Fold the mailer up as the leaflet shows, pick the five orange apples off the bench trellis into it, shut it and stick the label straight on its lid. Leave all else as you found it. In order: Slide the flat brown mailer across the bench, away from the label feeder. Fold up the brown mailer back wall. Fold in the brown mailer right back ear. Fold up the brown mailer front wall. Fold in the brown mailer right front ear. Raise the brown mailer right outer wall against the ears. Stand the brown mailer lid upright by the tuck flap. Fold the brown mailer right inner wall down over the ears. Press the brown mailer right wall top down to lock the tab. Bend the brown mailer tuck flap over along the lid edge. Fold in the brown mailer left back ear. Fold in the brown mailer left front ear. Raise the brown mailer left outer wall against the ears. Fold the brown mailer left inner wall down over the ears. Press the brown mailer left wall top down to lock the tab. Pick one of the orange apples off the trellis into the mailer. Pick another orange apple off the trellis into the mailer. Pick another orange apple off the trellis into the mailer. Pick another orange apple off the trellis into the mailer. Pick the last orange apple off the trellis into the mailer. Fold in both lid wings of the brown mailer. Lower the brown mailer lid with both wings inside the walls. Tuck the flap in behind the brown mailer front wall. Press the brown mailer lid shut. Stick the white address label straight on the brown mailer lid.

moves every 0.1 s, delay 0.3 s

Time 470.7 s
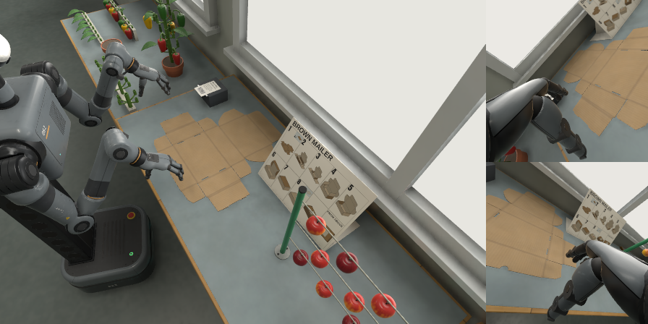C553 R431732412500600500598500521096t517487622i529606624m506607625r482607621e357748375 L406723516500600500403499477096t517513622i529394623m506393625r482393621e331746502

hold
R500498500 L500498500
R500494500e500494500 L500494500e500494500
R500489500e499488499 L500489500e499488500
R500483500e499483499 L500484500e498483499
R499479500e501480501 L499479500e501480500
R500474500e504478502 L500474500e505478502
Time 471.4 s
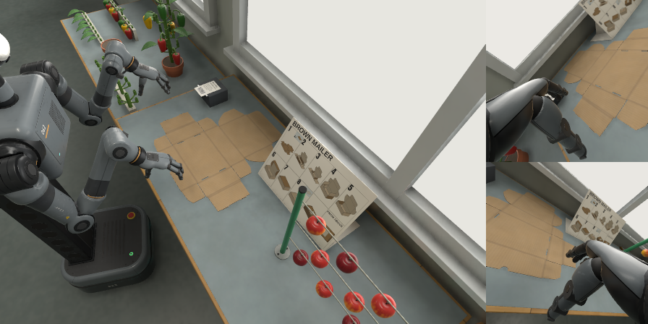C553 R431729412500600500598500521096t517487622i529606624m506607625r482607621e358746375 L406720516500600500403499477096t517513622i529394623m506393625r482393621e331743502

R500476500e504479502 L500475500e504478502
R500479500e501480501 L500479500e501479500
R500480500e500480500 L500480499e500480500
R500479500e500480500 L500479499e500480500
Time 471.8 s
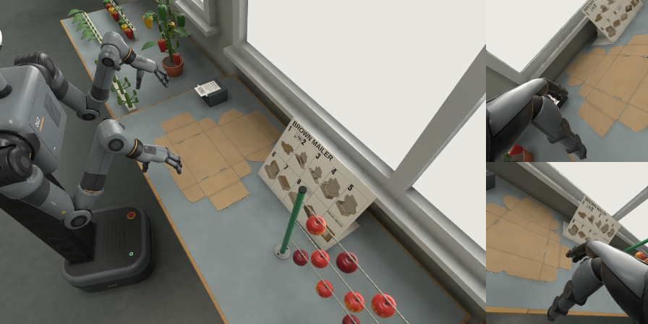C553 R431719412500600500598500521096t517487622i529606623m506607625r482607621e359737376 L406710516500600500403499477096t517513622i529394623m506393625r482393621e333734503

R500479500e500479500 L500479500e501479500
R500481500e499480499 L500481500e499480499
R500481500e499480500 L500480500e499480500
R500479500e500480500 L500479500e500480500
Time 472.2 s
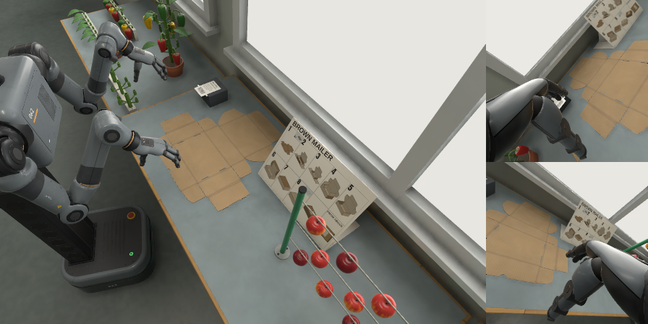C553 R431709412500600500598500521096t517487622i529606623m506607625r482607621e359728376 L406701515500600500403499477096t517513622i529394623m506393625r482393621e333725503

R500479500e500479500 L500479500e500480500
R500480499e499480499 L500480500e499480500
R500481499e499480499 L500481500e498480500
R500480500e499480500 L500481500e499480499
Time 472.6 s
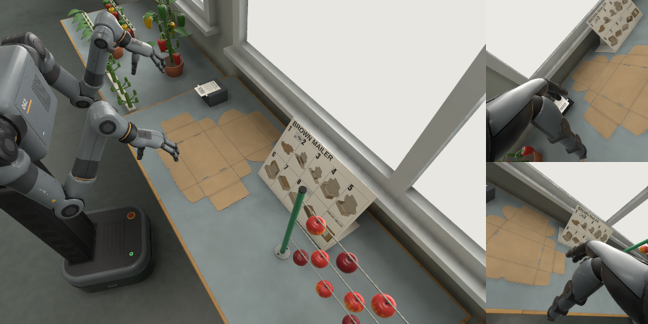C553 R431700412500600500598500521096t517487622i529606623m506607625r482607621e359719376 L406692516500600500403500477096t517513622i529394623m506393625r482393621e333716503

R499479500e500479500 L500479500e500479500
R499479500e500480500 L500479500e500479500
R500480500e499480500 L499480500e499480500
R500484500e497481498 L499484500e496481498
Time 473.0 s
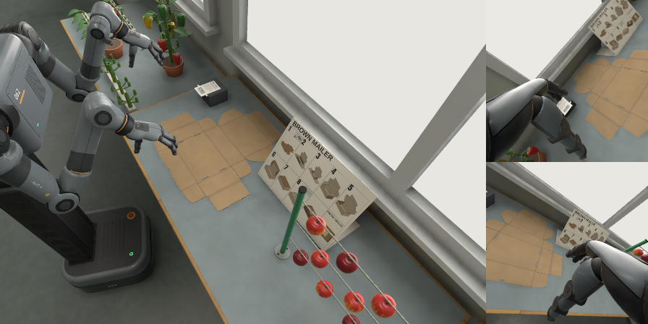C553 R431691412500600500598500521096t517487622i529606623m506607625r482607621e359710376 L406683516499600500403499477096t517513622i529394623m506393625r482393621e333707503

R500489500e495484497 L500488500e494484498
R500495500e496491498 Le496492499
hold
hold
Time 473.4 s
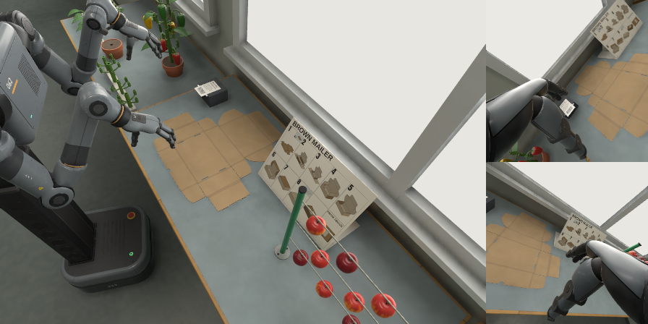C553 R431684412500600500598500521096t517487622i529606623m506607625r482607621e358701375 L406676516499600500403499477096t517513622i529394623m506393625r482393621e331699502

hold
hold
hold
B500500503
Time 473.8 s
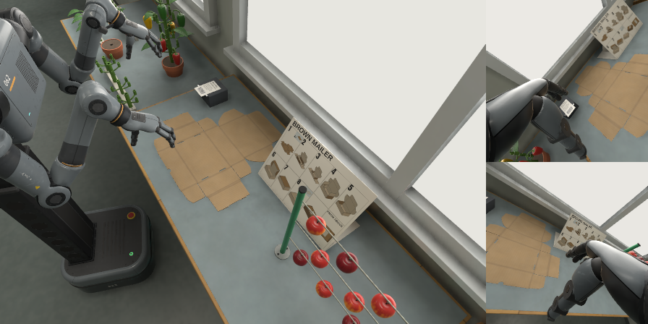C553 R431684412500600500598500521096t517487622i529606623m506607625r482607621e357701375 L406676516499600500403499477096t517513622i529394623m506393625r482393621e331698502

B500500510
B500500521
B500500531
L499500501 B500500540
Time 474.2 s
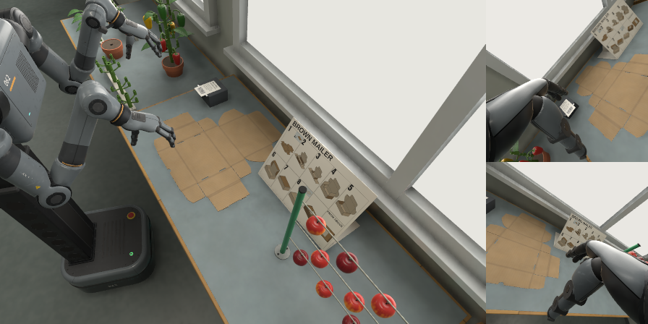C553 R431684413500600500597500522096t517487622i529606623m506607625r482607621e358701376 L405675516499600500403499476096t517513622i529394623m506393625r482393621e330698502

R499499502 B500500547
L499499501 B500500554
B500500561
L499500500 B500500567
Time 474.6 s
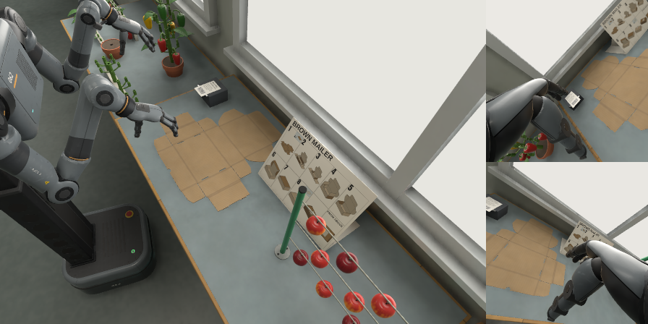C553 R432684427500600500594500533096t517487622i529606623m506607625r482607621e363701381 L394675526499600500406499466096t517513622i529394623m506393625r482393621e321698504

B500500571
B500500575
L499499500 B500500579
B500500581
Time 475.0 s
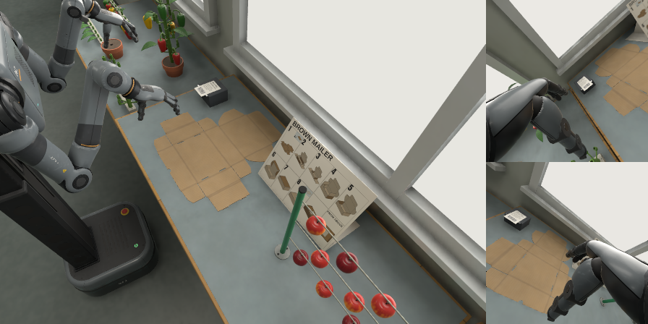C553 R429684450500600500586500551096t517487622i529606623m506607625r482607621e370701392 L371675540499600500415499448096t517513622i529394623m506393625r482393621e305698504

B500500581
B500500581
R500500500 B500500580
B500500577
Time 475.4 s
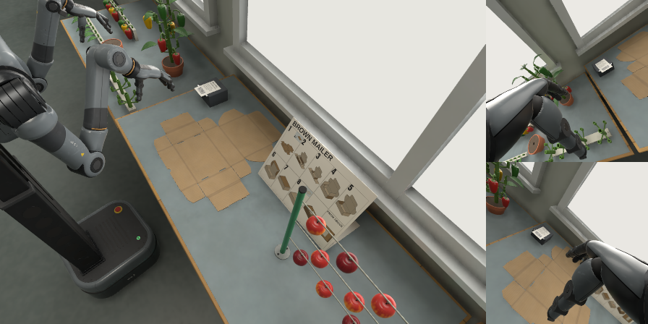C553 R418684477500600500571500570096t517487622i529606623m506607625r482607621e376701406 L341675551500600499430499429096t517513622i529394623m506393625r482393621e286698499

L500500500 B500500572
B500500568
B500500562
B500500555
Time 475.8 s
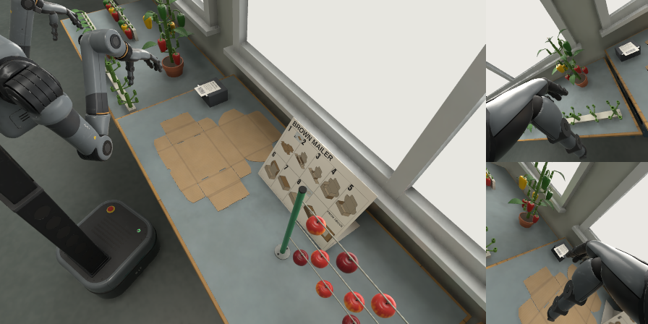C553 R403684500500600500553500585096t517487622i529606623m506607625r482607621e378701421 L311675554500600499448499414096t517513622i529394623m506393625r482393621e268698491

B500500547
B500500539
R501500499 L502500500 B500500531
B500500522
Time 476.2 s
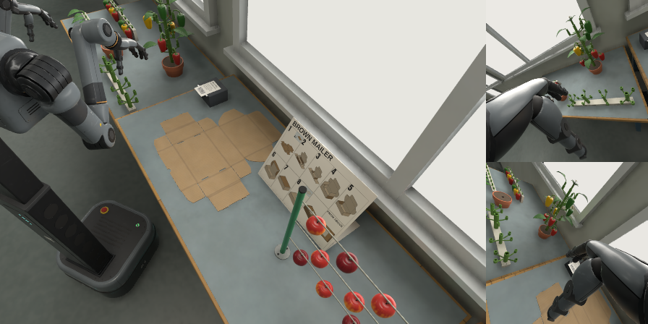C553 R388684514500600500537500593096t517487622i529606623m506607625r482607621e377701433 L288675552500600499464499407096t517513622i529394623m506393625r482393621e257698482

B500500512
R502500499 L501499500 B498500503
B491500496
B480500492
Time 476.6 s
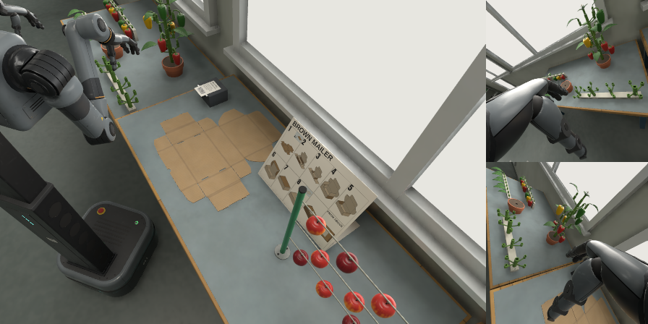C553 R381684519500600500531500595096t517487622i529606623m506607625r482607621e376701437 L279675549500600499471500404096t517513622i529394623m506393625r482393621e253698478

B469500488
B458501485
B449501481
B442501480
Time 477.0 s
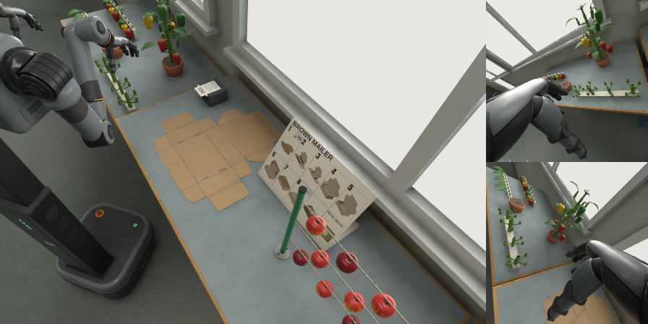C553 R382685512500600499532501595096t517487622i529606623m506607625r482607621e374701428 L280676544500600499469499405096t517513622i529394623m506393625r482393621e252698472

B438501480
L500500500 B436501478
L500500499 B437501478
B438501478
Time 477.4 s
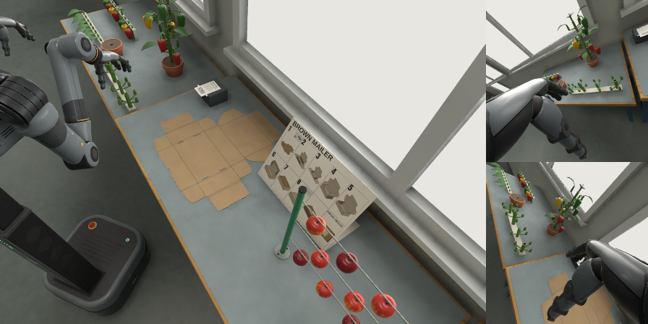C553 R378684483500600500538500593096t517487622i529606623m506607625r482607621e366701401 L279675521500600499463499407096t517513622i529394623m506393625r482393621e247698452

B443501480
B450501483
B458501486
B468501490
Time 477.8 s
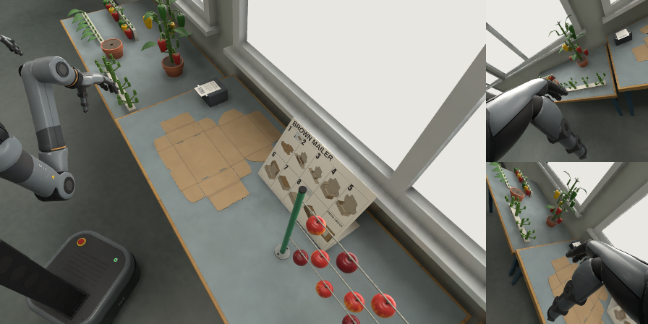C553 R373684452500600500544500590096t517487622i529606623m506607625r482607621e356701372 L276675497500600500457500410096t517513622i529394623m506393625r482393621e240698431

B480500494
B491500499
B502500494
B513500481
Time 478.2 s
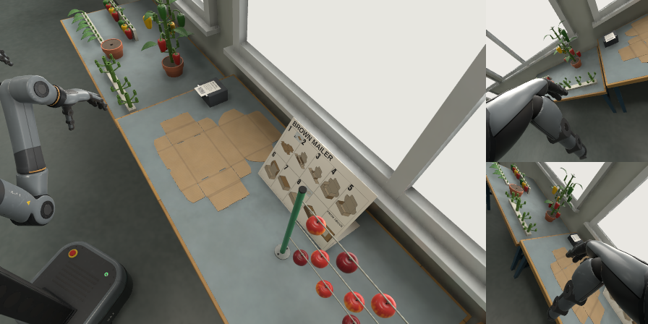C553 R369684436500600500547500588096t517487622i529606623m506607625r482607621e349701357 L274675484500600500454500411096t517513622i529394623m506393625r482393621e236698419

B523500464
L504501503 B531499450
R504501501 B538498438
B542497432
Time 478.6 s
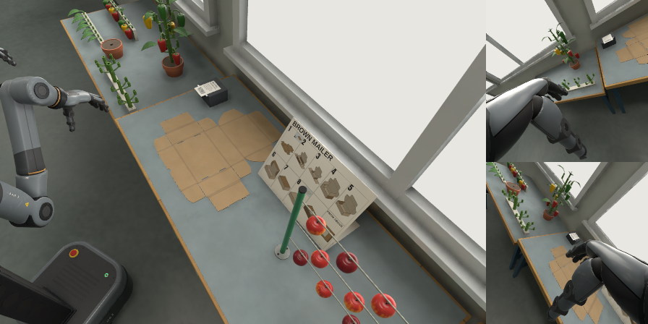C553 R375684436500600500551500586096t517487622i529606623m506607625r482607621e352701358 L282675489500600500450500414096t517513622i529394623m506393625r482393621e241698426

L503500500 B545497428
B546497428
B546497430
B542497435
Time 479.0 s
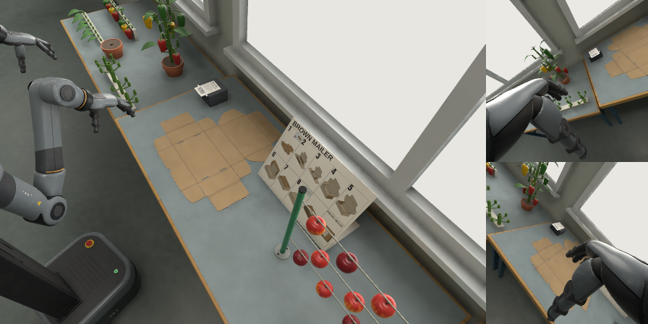C553 R400684432500600500567500574096t517487622i529606623m506607625r482607621e361701359 L320675502500600499433499425096t517513622i529394623m506393625r482393621e266698448

B536498444
L498499498 B529498455
B521499468
B512499483
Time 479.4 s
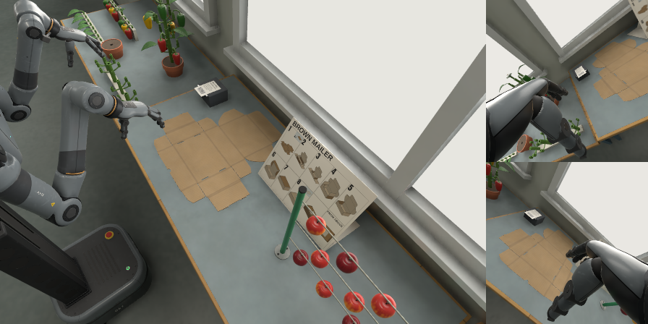C553 R424684423500600500581500559096t517487622i529606623m506607625r482607621e371701359 L360676508499600499420499440096t517513622i529394623m506393625r482393621e296698465

R496499500 L495499500
hold
hold
hold
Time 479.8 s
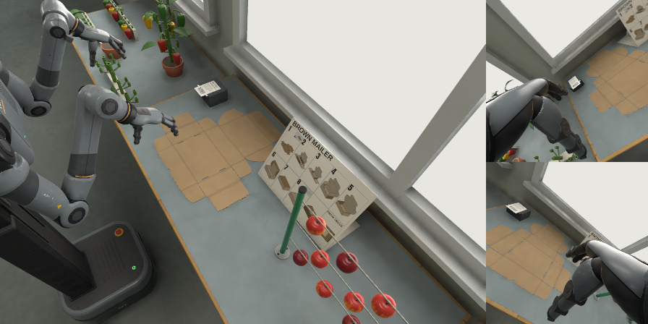C553 R431684419500600500584500554096t517487622i529606623m506607625r482607621e374701359 L372676508499600500416499445096t517513622i529394623m506393625r482393621e306698470

hold
hold
hold
R499499500
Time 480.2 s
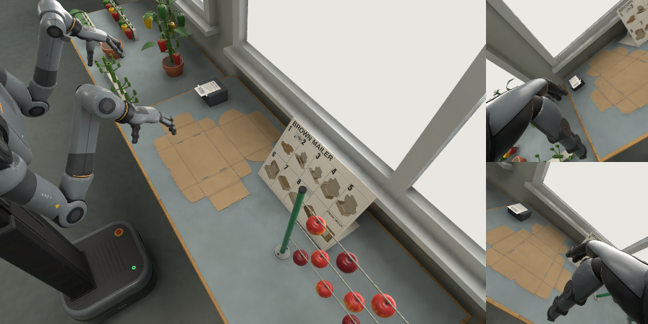C553 R430684419500600500584500554096t517487622i529606623m506607625r482607621e374701359 L371675508500600500416500445096t517513622i529394623m506393625r482393621e305698469

hold
hold
R512511496499500501500e509500486 L511514499499500501500 B500500500
R525524492498500503500e518498472 L523529497498500503500
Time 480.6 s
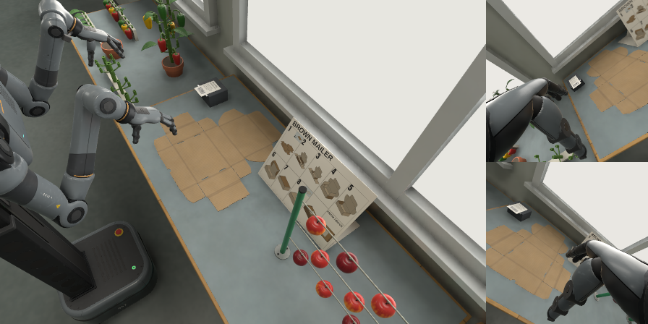C553 R430684419500600500584500554096t517487622i529606623m506607625r482607621e374701359 L371675508500600500416499445096t517513622i529394623m506393625r482393621e305698469

R536534489498500505500e525494461 L533541496498500505500
R542540487498500505500e522493467 L539548495497500505500
R545542485497500505500e514494481 L540552495497500505500
R544542486497500505500 L540552496497500504500
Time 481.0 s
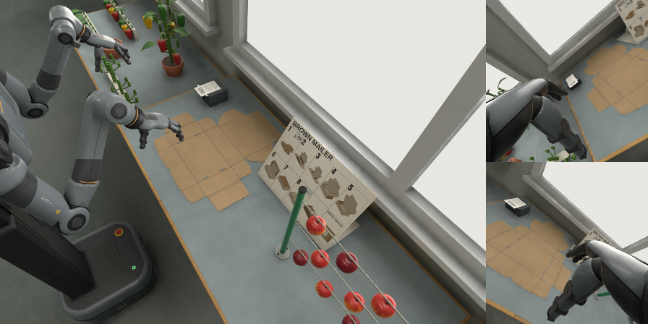C553 R439693416496600497584505554096t517487622i529606623m506607625r482607621e381700349 L379686507495600497416494445096t517513622i529394623m506393625r482393621e305699467

R544542487497500505500 L540552497497500504500e512498503
R543542487497500505500 L538551496497500504500e512495512
R537537489498500504500 L533544497498500504500e513495511
R529528491498500502500 L526534498498500503500
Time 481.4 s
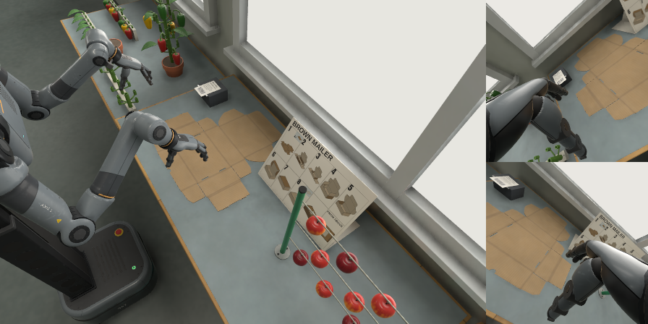C553 R459712410487599492583515554096t517487622i529606623m506607625r482607621e388697344 L397709505487599492417485446096t517513622i529394623m506393625r482393621e309699467

R515515495499500501500 L514518498
R504504498 L504505499
hold
R498499500
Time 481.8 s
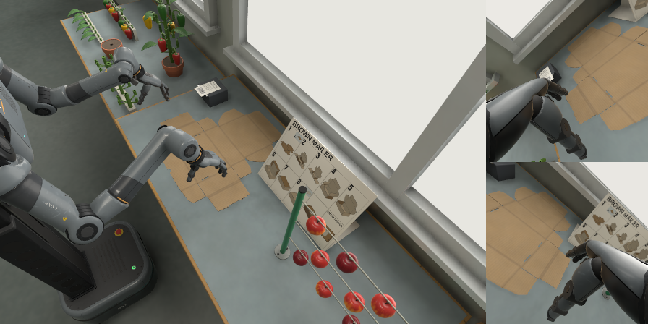C553 R471724406482598489582522553096t517487622i529606623m506607625r482607621e393695345 L408724503481598488418478447096t517513622i529394623m506393625r482393621e315697470

hold
hold
R501501500
L500500501
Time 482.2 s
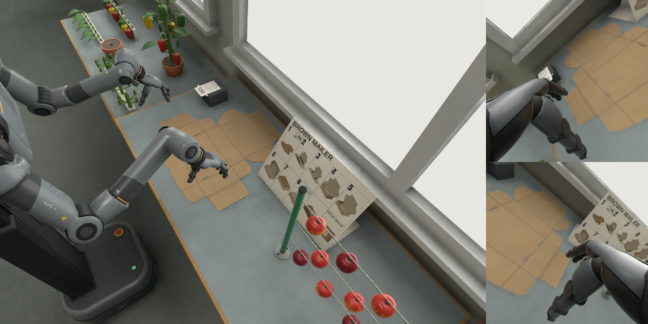C553 R471724406482598489582521553096t517487622i529606623m506607625r482607621e393695344 L408724503483598489418479447096t517513622i529394623m506393625r482393621e315697470

R500500501
hold
hold
hold
